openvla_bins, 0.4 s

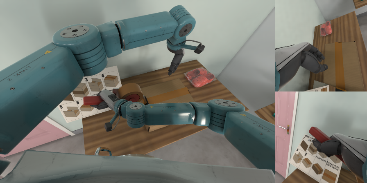R -180 59 523, -64 37 68, -38 -91 14, 0, tips 56 69 95, 21 36 77, 7 37 65. L 157 -95 526, -17 77 62, -51 47 -72, 21, tips 15 -29 124, 21 -64 125, 4 -65 126. Base. Head 4 54. Camera 1553, 0 -59 -81

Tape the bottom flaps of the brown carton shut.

113 139 136 134 137 123 1 128 128 128 128 128 128 128 128 128 138 179 174 124 127 131 56 128 128 128 128 128 128 128 128 128 128 128 128 128 128
